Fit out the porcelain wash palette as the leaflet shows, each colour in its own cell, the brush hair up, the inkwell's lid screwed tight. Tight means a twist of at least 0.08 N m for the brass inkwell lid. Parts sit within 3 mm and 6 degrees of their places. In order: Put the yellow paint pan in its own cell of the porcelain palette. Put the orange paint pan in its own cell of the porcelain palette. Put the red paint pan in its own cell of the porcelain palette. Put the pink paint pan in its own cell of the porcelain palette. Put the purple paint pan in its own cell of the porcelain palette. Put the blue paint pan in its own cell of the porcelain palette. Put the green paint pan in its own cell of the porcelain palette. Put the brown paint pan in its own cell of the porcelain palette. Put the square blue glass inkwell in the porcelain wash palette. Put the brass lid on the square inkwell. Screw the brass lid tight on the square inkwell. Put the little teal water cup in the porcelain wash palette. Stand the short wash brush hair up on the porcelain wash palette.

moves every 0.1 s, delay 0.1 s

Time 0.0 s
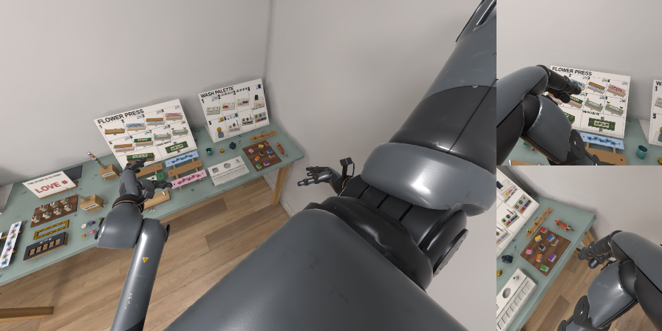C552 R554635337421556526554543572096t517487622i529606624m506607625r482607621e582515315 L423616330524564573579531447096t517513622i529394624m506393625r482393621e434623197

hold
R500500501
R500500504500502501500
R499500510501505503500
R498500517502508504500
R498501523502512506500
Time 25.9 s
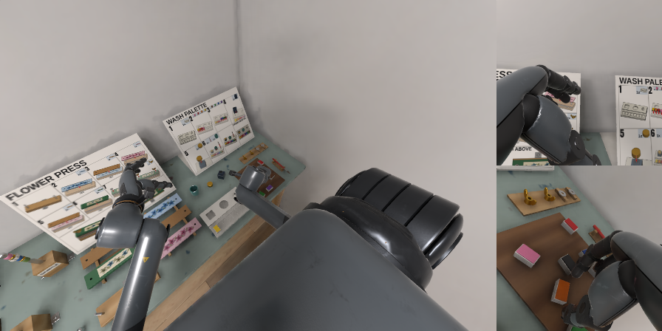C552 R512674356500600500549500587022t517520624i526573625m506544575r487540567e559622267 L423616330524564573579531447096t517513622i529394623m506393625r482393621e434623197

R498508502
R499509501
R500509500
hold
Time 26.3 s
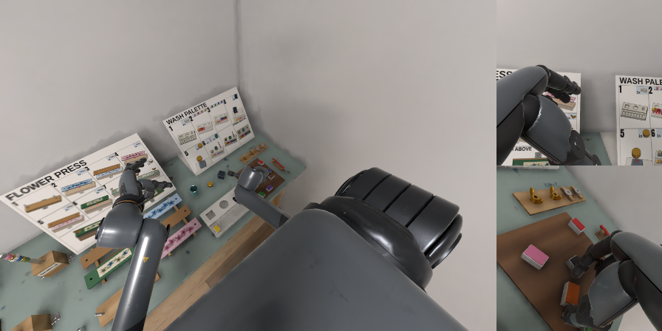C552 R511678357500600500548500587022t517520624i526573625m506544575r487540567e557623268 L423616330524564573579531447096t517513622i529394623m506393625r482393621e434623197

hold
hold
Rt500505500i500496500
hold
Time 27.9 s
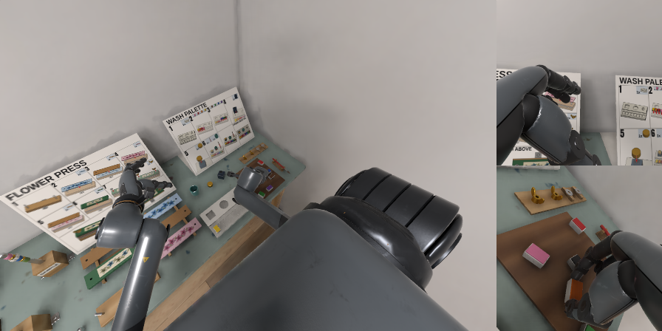C552 R510676357500600500547500588012t516527623i525568625m506544570r487540561e557623267 L423616330524564573579531447096t517513622i529394623m506393625r482393621e435623197

R484477477501486502500e516495489
R481485472501483502500i499490497m500500497r500501498
R480492472500482502500
R479497471500482503500m500500497r500501498
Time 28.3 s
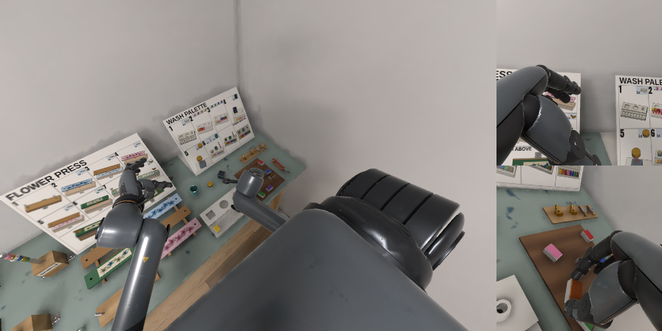C552 R503668347497600501528500596012t516527623i525567625m506544566r487541559e563621263 L423616330524564573579531447096t517513622i529394623m506393625r482393621e434623197

R478499470500482503500
R478500469501483503500e515493494
R477500469501483503500t503510498m500501499r500501499
R478500469500483503500
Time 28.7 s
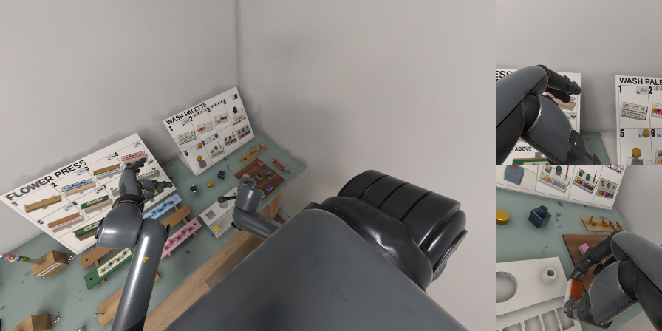C552 R493667334493600501502499600012t516527623i525567625m506544564r487541557e570618259 L423616330524564573579531447096t517513622i529394623m506393625r482393621e434623197

R478500469500482503500
R479501470500482502500
R479501471500483502500
R479503472500484503500e508496506
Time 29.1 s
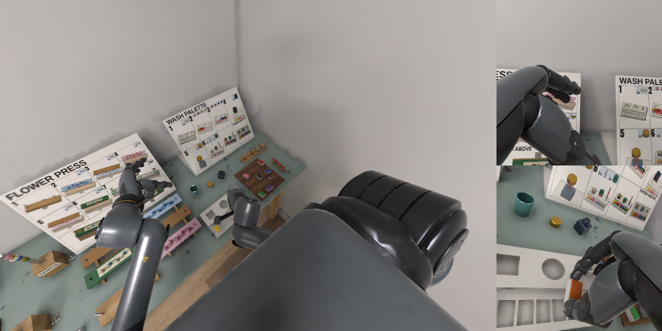C552 R485667322490600499478499598013t517527624i525567625m506545563r486542556e574616257 L423616330524564573579531447096t517513622i529394623m506393625r482393621e434623197

R480506473500484503500
R484509477500486502500
R487510482500488502500
R492510489500493502500
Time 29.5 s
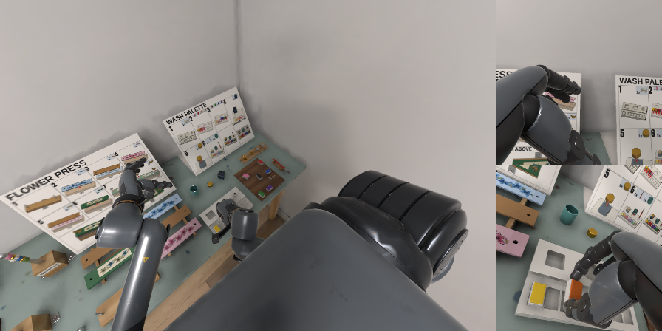C552 R475670310487599497455497589013t517527624i525567625m506545563r486542556e577615260 L423616330524564573579531447096t517513622i529394623m506393625r482393621e434623197

R496510494500497501500
R498507497
hold
hold
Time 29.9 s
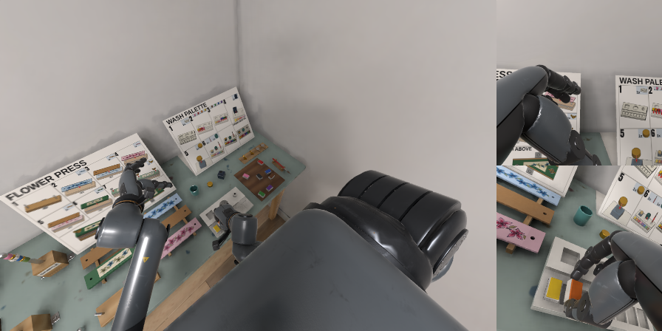C552 R473674307486599496450496587013t517527624i525567625m506545563r486542556e577615260 L423616330524564573579531447096t517513622i529394623m506393625r482393621e434623197

hold
R499502501
R498505502499501500500
R498505502
R499504501
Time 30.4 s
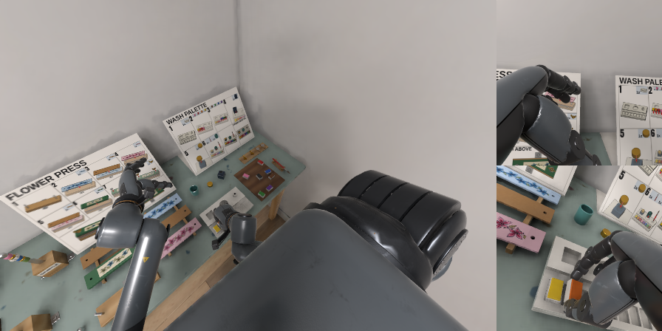C552 R473675308486599496451497587013t517527624i525567625m506545563r486542556e576615260 L423616330524564573579531447096t517513622i529394623m506393625r482393621e434623197

R500503500
R501502500
R502502500
hold
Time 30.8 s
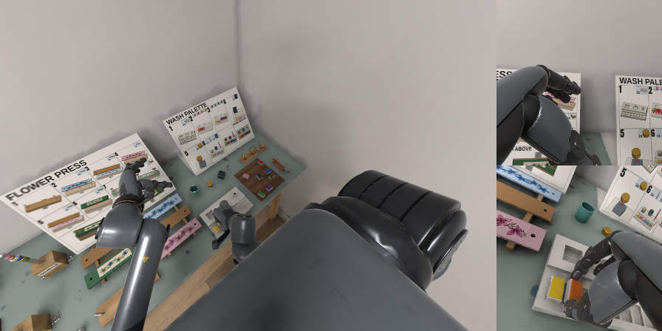C552 R473676308486599496451497587013t517527624i525567625m506545563r486542556e575615260 L423616330524564573579531447096t517513622i529394623m506393625r482393621e434623197

R501500500500500499500
R500500500501500498500
R499501500502500495500
R498502499502500493500
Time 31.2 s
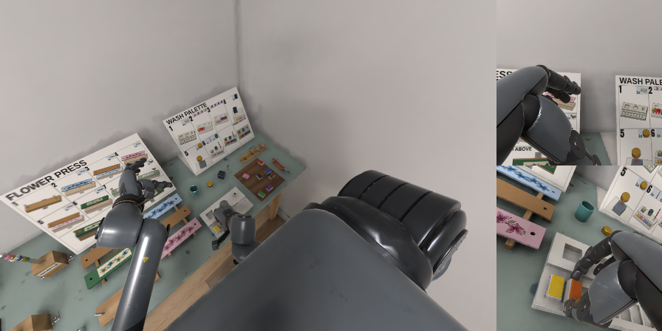C552 R473676308488599496451497587013t517527624i525567625m506545563r486542556e575615260 L423616330524564573579531447096t517513622i529394623m506393625r482393621e434623197

R498502499501500492500
R498502500501500493500
R499501500501500496500
hold
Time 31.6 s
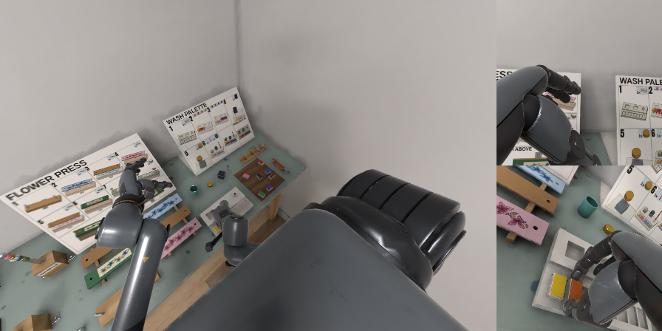C552 R473677308498600498451501587013t517526624i525567625m506545563r486542556e571618261 L423616330524564573579531447096t517513622i529394623m506393625r482393621e435623197

hold
R500500500t501508498i499493498
Rt501503500i500497500
Rt500499500i500501500
Rt500498500i500501500
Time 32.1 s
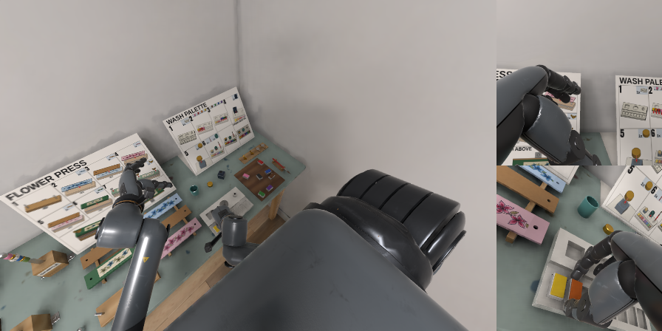C552 R473677308499600499451501587013t517526624i525568625m506545563r486542556e570618261 L423616330524564573579531447096t517513622i529394623m506393625r482393621e434623197

R500497500t500498500i500502500
R501494501t500497500i500502500e502499504
R502487504t500495500i500504500m500500502r500499502
R505482509500499500500m500499506r500499505
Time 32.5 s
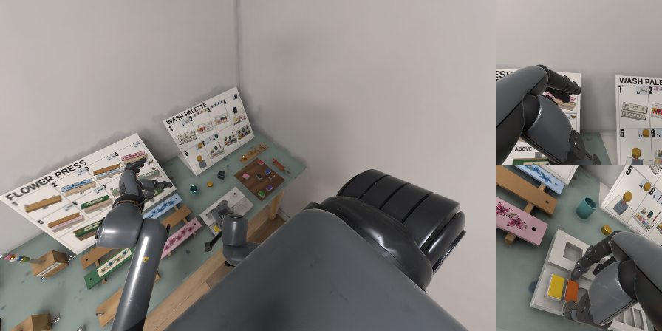C552 R473675308499600499451501587017t517524624i526570625m506545563r486542556e571618262 L423616330524564573579531447096t517513622i529394623m506393625r482393621e435623197

R512481522i500502500m500498507r500498506
R520483535500499499500m500499507r500498506
R523488543500498500500m500500506r500499505
R525494546501498500500r500500504
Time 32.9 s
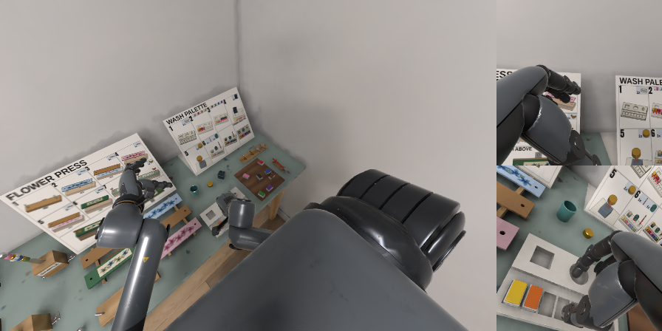C552 R479668320499600499449501586021t517520624i526573625m506543571r487540563e575616266 L423616330524564573579531447096t517513622i529394623m506393625r482393621e435623197

R525498546501498500500e517488525
R525499546e516487526
R526499546500499500500m500500501r500500501
R526499546500499500500
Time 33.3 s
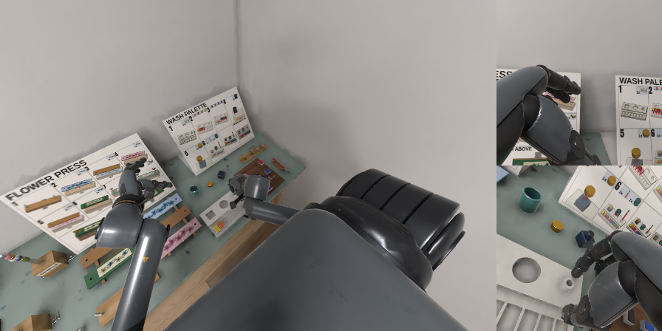C552 R490667339499600499447500585022t517520624i526573625m506544574r487540566e582611277 L423616330524564573579531447096t517513622i529394623m506393625r482393621e434623197

R526499546501498500500
R526499546
R526499546501499500500
R525499547501498500500
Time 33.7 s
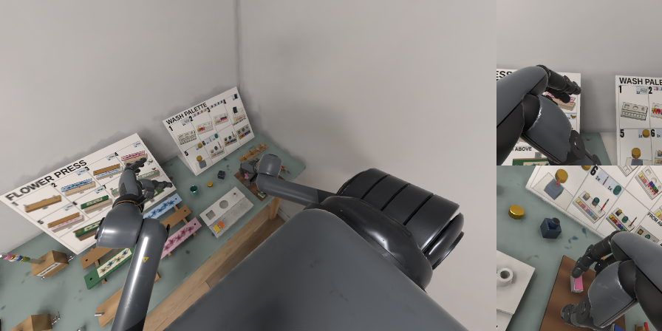C552 R502667359499600499445500584022t517520624i526573625m506543575r487540567e587605286 L423616330524564573579531447096t517513622i529394623m506393625r482393621e434623197

R525500546
R526501546500499500500
R525506544500498499500
R523510542
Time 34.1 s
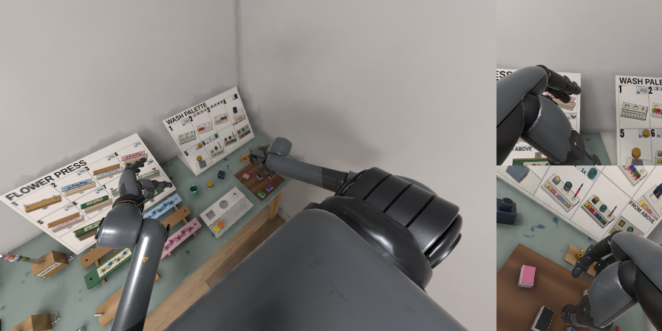C552 R511667376499600499443500582022t517520624i526573625m506543575r487540567e589598297 L423616330524564573579531447096t517513622i529394623m506393625r482393621e434623197

R518513532501499500500
R513513522
R507508511
hold
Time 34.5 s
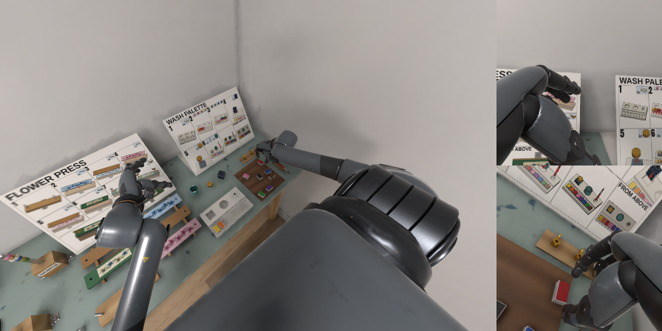C552 R520673391500600500441500581022t517520624i526573625m506544575r487540567e586595305 L423616330524564573579531447096t517513622i529394623m506393625r482393621e434623196

hold
hold
hold
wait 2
R499500500
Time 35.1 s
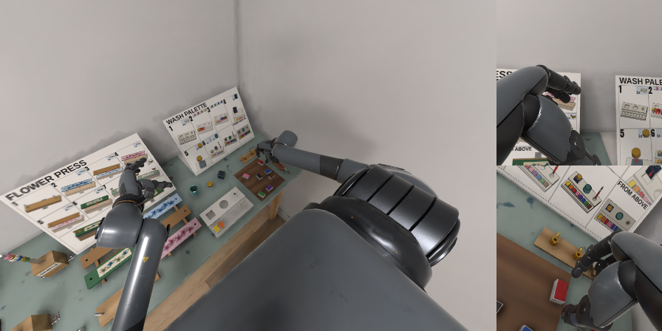C552 R520673392500600500441500581022t517520624i526573625m506544575r487540567e586595306 L423616330524564573579531447096t517513622i529394623m506393625r482393621e434623197

hold
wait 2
R496506500
R493511501
R494512501500499500500
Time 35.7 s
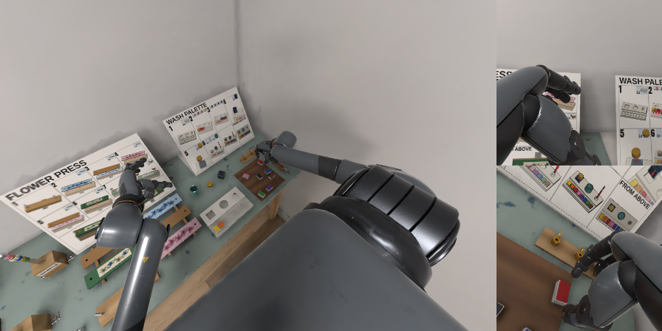C552 R519675392500600500441500581022t517520624i526573625m506544575r487540567e585596306 L423616330524564573579531447096t517513622i529394623m506393625r482393621e434623197

R498510501
R500510500
R500509499
R500505499
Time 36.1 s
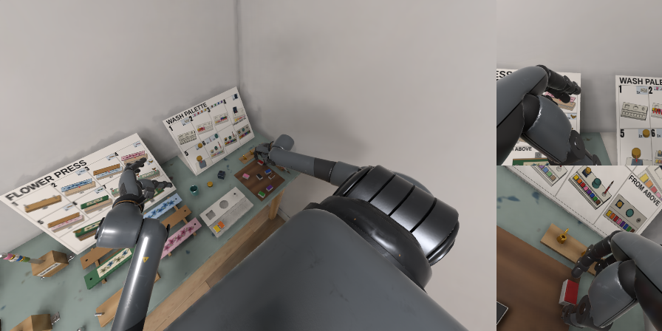C552 R518680392500600500441500580022t517520624i526573625m506544575r487540567e582598307 L423616330524564573579531447096t517513622i529394623m506393625r482393621e434623197

hold
hold
Rt500505500i499495500
hold
Rt500505500
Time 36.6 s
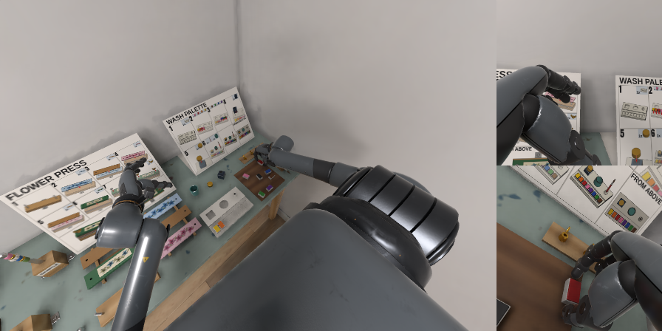C552 R518680392500600500441500581019t516521624i526571625m506544575r487540567e581599306 L423616330524564573579531447096t517513622i529394623m506393625r482393621e434623197

R500501501500501500500t500505500i499495500
Rt500505500i499495500
R500501500500500500500t500502500i500497500
Rt501504499i500497499m500500499
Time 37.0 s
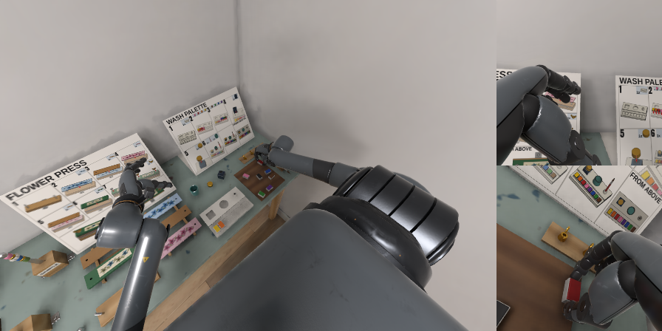C552 R518680392500600500441500581014t516524624i525567625m506544575r487540567e581599307 L423616330524564573579531447096t517513622i529394623m506393625r482393621e434623197

Rt501508498i499493498m500500497r500500498
Rt501512497i499490497r500500497
Rm500500497
R500498500t502512498i499489497m500500497r500500497
R499487497m500500497r500500497
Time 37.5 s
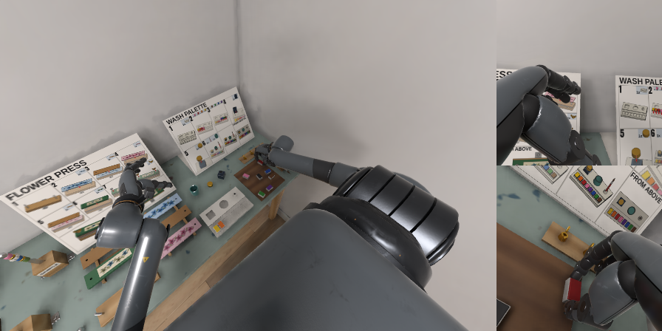C552 R518680392500600500441500581013t516525623i525566625m506544572r487540564e581599306 L423616330524564573579531447096t517513622i529394623m506393625r482393621e434623197

R496475492m500500497e513489498
R489471478500501501500m500500497r500500497
R483474465499502502500
R479483457499502503500m500500497r500500497
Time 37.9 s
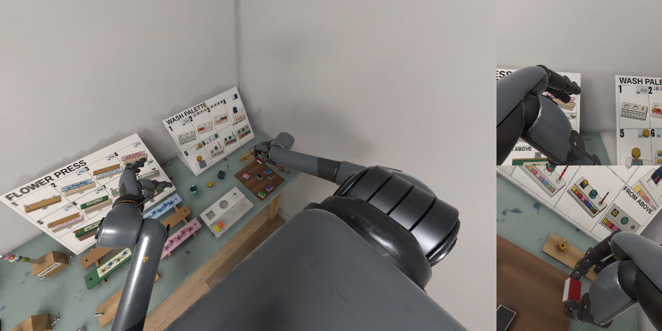C552 R516672387500600500442500581012t516526624i525566625m506544568r487540561e586596304 L423616330524564573579531447096t517513622i529394623m506393625r482393621e434623196

R477492453499502503500
R476499451498502503500m500500497r500501498
R476501452498502502500
R476501452499502502500
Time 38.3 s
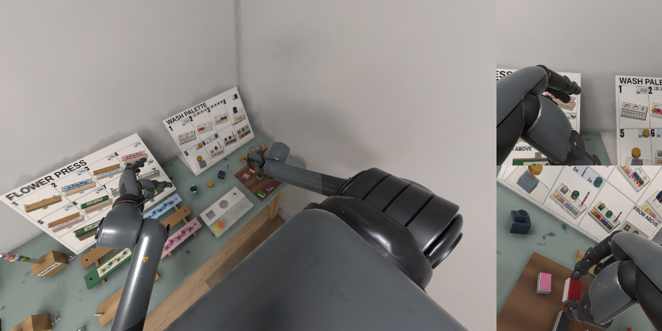C552 R506667368495600499445498583012t516526624i525566625m506544565r487540558e589601292 L423616330524564573579531447096t517513622i529394623m506393625r482393621e434623197

R476501452499502502500m500501499r500501499
R476501452499502502500
R476501452499502503500
R476501452499501503500e492510471
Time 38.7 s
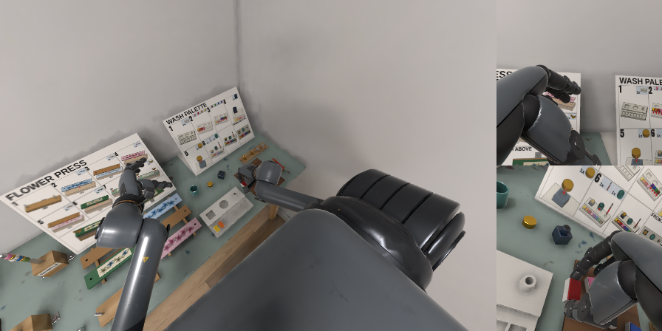C552 R497667350493600498447498585013t516526624i525566625m506544564r487541557e586608279 L423616330524564573579531447096t517513622i529394623m506393625r482393621e434623197

R476501452498501502500e491509472
R477503453498502502500e488509470
R478505455499502502500e487507469
R481510462499502502500e488505473
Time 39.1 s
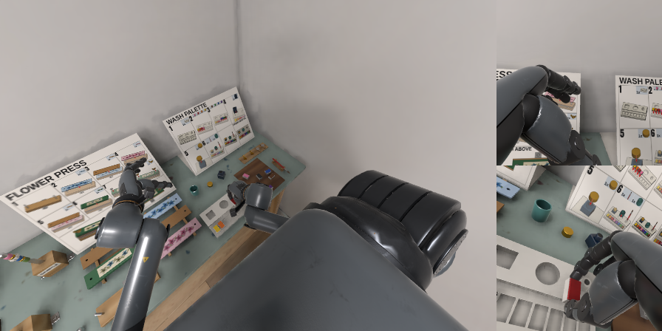C552 R486667329489599496450497586013t516526624i525566625m506545563r487542557e581612265 L423616330524564573579531447096t517513622i529394623m506393625r482393621e434623197

R485515471499501502500
R491516481
R496514490500500501500
R498509496
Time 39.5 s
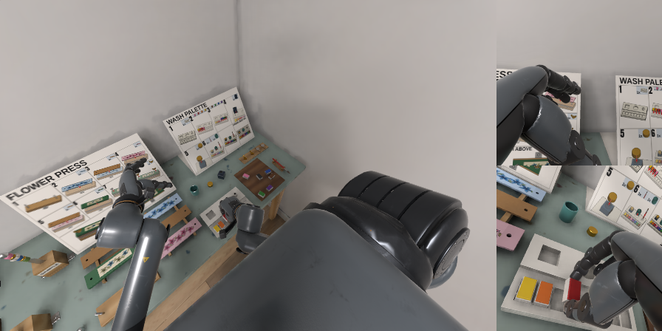C552 R478673314486599496452497588013t516526624i525566625m506545563r487542557e576614256 L423616330524564573579531447096t517513622i529394623m506393625r482393621e435623197

hold
hold
hold
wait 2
R501499501
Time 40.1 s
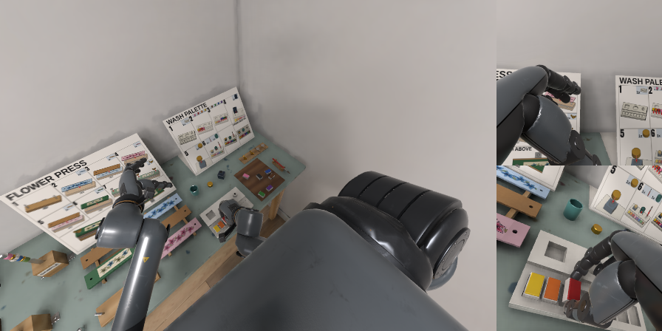C552 R478675313486599496452497588013t516526624i525566625m506545563r487542557e576614255 L423616330524564573579531447096t517513622i529394623m506393625r482393621e435623197

hold
R501500500t504511498r500501500
hold
hold
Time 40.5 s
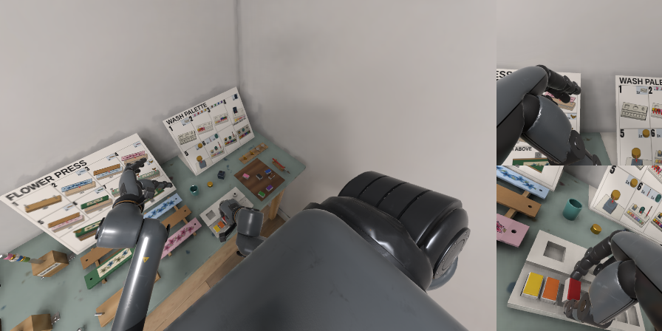C552 R478675313486599496452497588013t516526624i525566625m506545563r487542557e576614255 L423616330524564573579531447096t517513622i529394623m506393625r482393621e434623197

R499502500500501500500
R498505500
R498505500
R499504500500500501500
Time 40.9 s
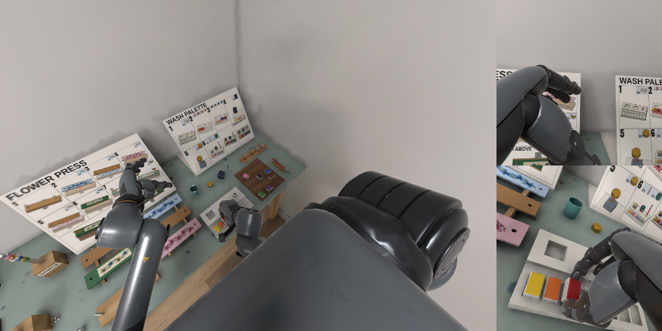C552 R477676313486599496453497588013t517525624i525566625m506545563r486543557e575615254 L423616330524564573579531447096t517513622i529394623m506393625r482393621e434623197

R500503500
R501503499500500500500
R502504499t501511497
R502504500
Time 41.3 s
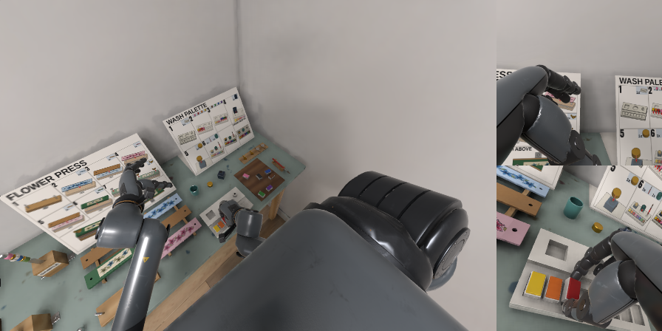C552 R477677313485599496453496588013t518526624i525566625m506545563r486543557e575615255 L423616330524564573579531447096t517513622i529394623m506393625r482393621e434623197

R502504500500500499500
R502504500501500498500
R501504500502500495500
R500505500502500492500
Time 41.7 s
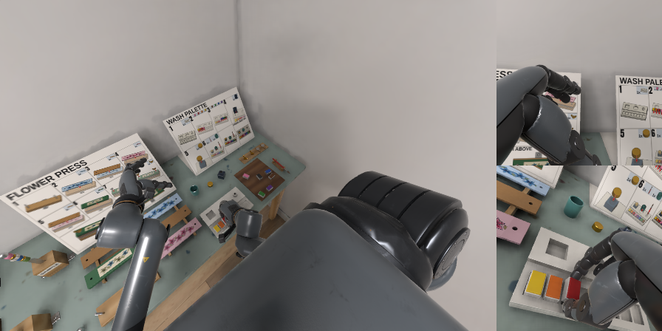C552 R478677313487599497453496588013t518526623i525567625m506545563r486543557e575615254 L423616330524564573579531447096t517513622i529394623m506393625r482393621e435623197

R499505500502500491500
R499505500502500492500
R500505500501500495500
hold
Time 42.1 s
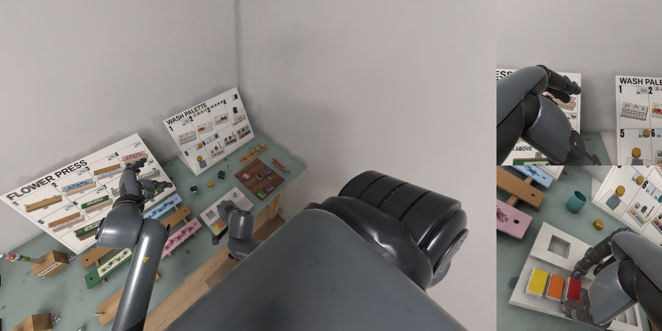C552 R477677313498600499452499588013t517526623i525566625m506545563r486543557e571617255 L423616330524564573579531447096t517513622i529394623m506393625r482393621e435623197

hold
R502502500499500504500
R503500501498500507500
R502498501498500509500
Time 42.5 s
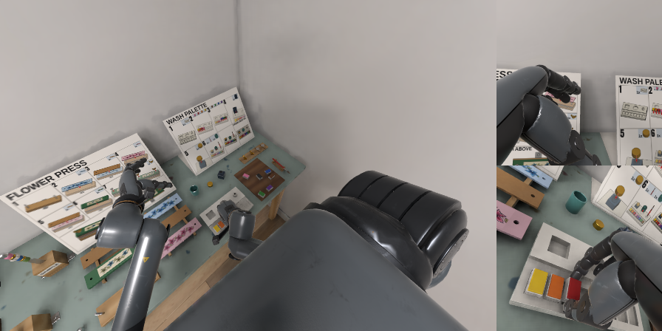C552 R477677313494600498453499588013t517526623i525566625m506545563r486543557e571617255 L423616330524564573579531447096t517513622i529394623m506393625r482393621e435623197

R501496500498500509500
R501496500
hold
hold
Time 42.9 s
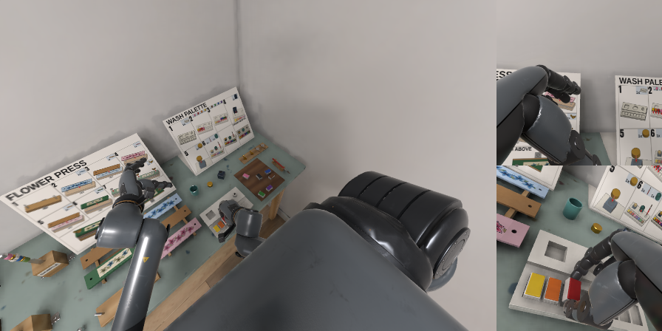C552 R477676313485599496453496588013t516526623i525566625m506545563r486543557e575615254 L423616330524564573579531447096t517513622i529394623m506393625r482393621e434623197

hold
hold
R500502499
R500503499
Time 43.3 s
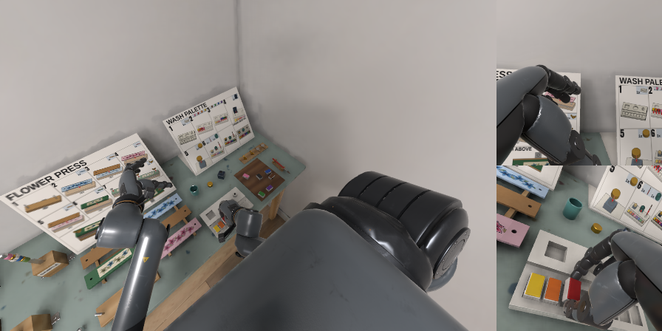C552 R477676313485599496453496588013t516526623i525566625m506545563r486543557e575615254 L423616330524564573579531447096t517513622i529394623m506393625r482393621e434623197

R501504499
R501503500
R501502500
R502502500
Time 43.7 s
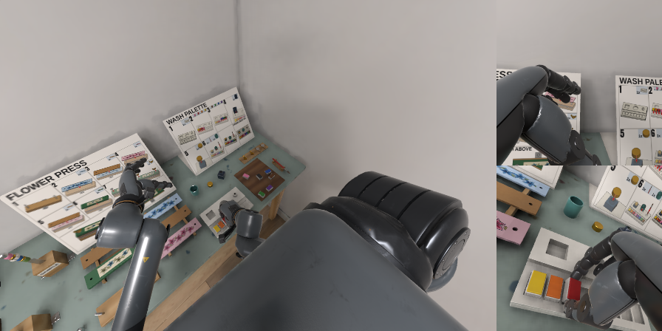C552 R477677313485599496453496588013t516526623i525566625m506545563r486543557e575615253 L423616330524564573579531447096t517513622i529394623m506393625r482393621e434623197

R503502500500500499500
R502503500501500498500
R500503499502500495500
R499503499502500492500e493505505
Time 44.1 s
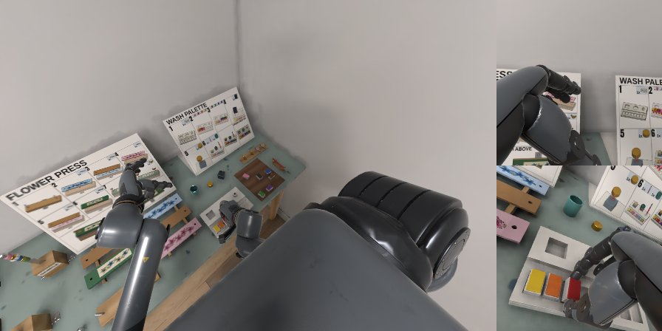C552 R478677313486599497453496588013t517526623i525566625m506545563r486543557e575615253 L423616330524564573579531447096t517513622i529394623m506393625r482393621e435623197

R498504500502500492500t500509498
R498504500502500492500
hold
hold
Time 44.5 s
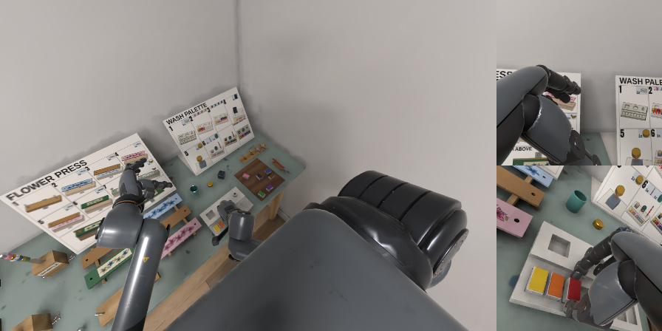C552 R477677313497600499453499588013t516526623i525566625m506545563r486543557e571617255 L423616330524564573579531447096t517513622i529394623m506393625r482393621e434623197

hold
R502502501t501508499i499491498
R502501501t501503500i500497500
Rt500499500i500501500
Rt500499500i500501500
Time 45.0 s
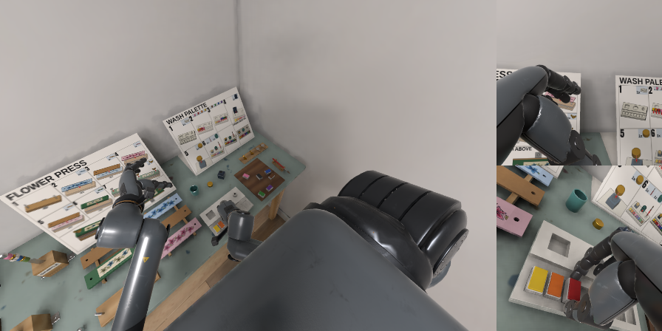C552 R478677313499600500453500588014t516525623i525567626m506545563r486543557e571617255 L423616330524564573579531447096t517513622i529394623m506393625r482393621e435623197

Rt500498500i500502500
R500501500t500497500i500502500
R500499500t500494500i500506500m500500502r500499501
R500495501t501494500i501506499m500499506r500499505
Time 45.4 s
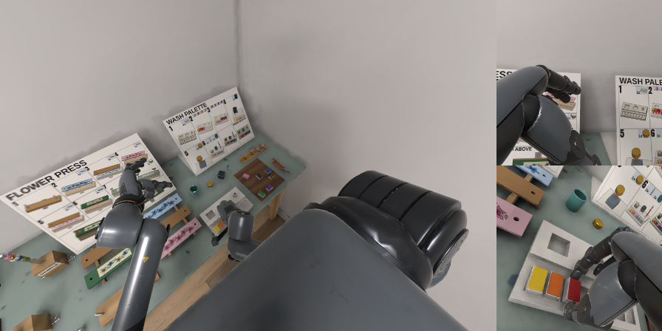C552 R478677313499600500453500588017t516523623i525569625m506545563r486543557e571617255 L423616330524564573579531447096t517513622i529394623m506393625r482393621e434623197

R502487504t501497500i501506499m500500506
R504481510500498500500m500500506r500499505
R509480525500496500500i500500501m500500506r500499505
R514483539500494499500r500499505
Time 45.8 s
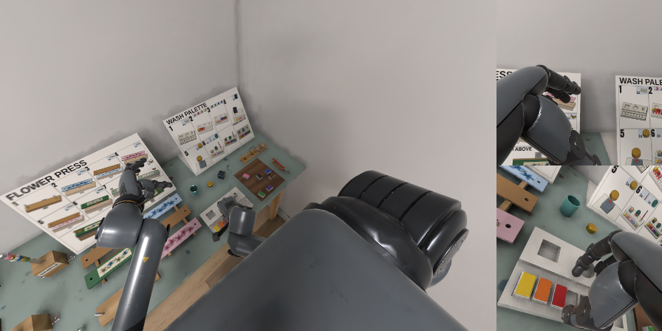C552 R479672315499600500452499588024t516519623i526575624m506544570r487541562e572617256 L423616330524564573579531447096t517513622i529394623m506393625r482393621e435623197

R518489546500493499500i500498500
R519495549500492500500
R519498550500492500500m500500501e516488540
R519499549500492500500e515486541
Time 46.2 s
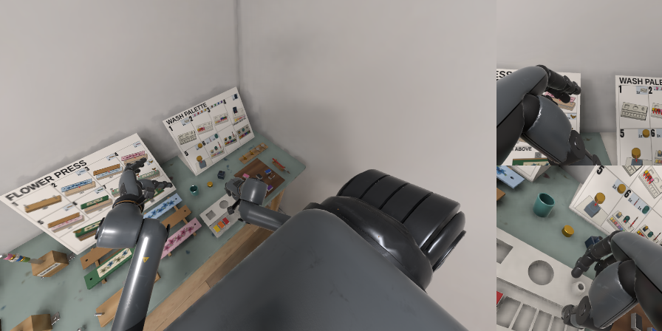C552 R486668333499600500443500582022t516519623i526573625m506544574r487540566e578614269 L423616330524564573579531447096t517513622i529394623m506393625r482393621e434623197

R519500549500493500500e513484539
R519501549501493500500
R518506548501492500500
R517512545500493500500
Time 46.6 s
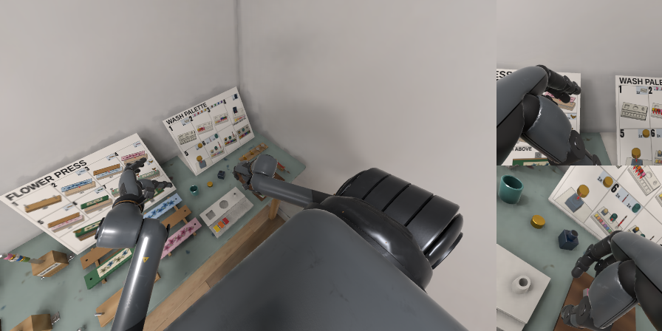C552 R495668357500600500432500574022t516519623i526573625m506544575r487541567e583608287 L423616330524564573579531447096t517513622i529394623m506393625r482393621e434623197

R513514536500495500500
R509513524501496500500
R505508511
R502503503
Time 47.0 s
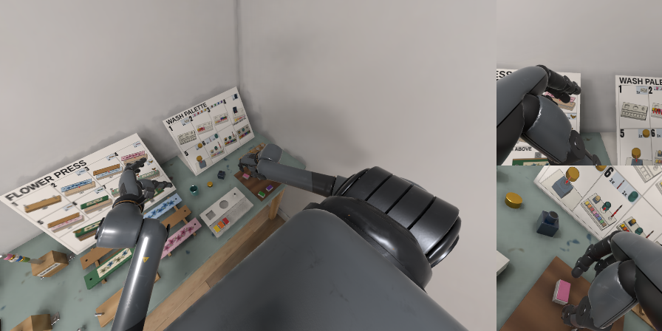C552 R500674370500600500427500568022t516519623i526573625m506544575r487541567e583602298 L423616330524564573579531447096t517513622i529394623m506393625r482393621e434623196

R500500499500500500500
hold
hold
R496504500
